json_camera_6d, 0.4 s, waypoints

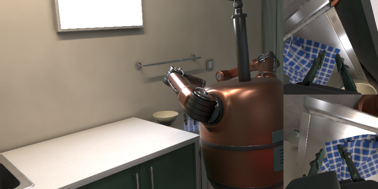R 573 133 2196, 6 98 19, -36 20 -91, 54. L 316 176 2038, 7 95 29, -99 4 12, 40. Camera 1494, -7 -98 -19
{"right": {"position": [0.573, 0.133, 2.196], "rotation": [0.930, 0.010, -0.368, -0.362, 0.201, -0.910], "gripper": 0.054}, "left": {"position": [0.316, 0.176, 2.038], "rotation": [-0.103, 0.300, -0.948, -0.992, 0.041, 0.120], "gripper": 0.040}}

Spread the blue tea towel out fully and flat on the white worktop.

{"right": {"position": [0.577, 0.129, 2.199], "rotation": [0.929, 0.003, -0.370, -0.363, 0.199, -0.910], "gripper": 0.041}, "left": {"position": [0.316, 0.176, 2.038], "rotation": [-0.103, 0.300, -0.948, -0.992, 0.041, 0.120], "gripper": 0.040}}
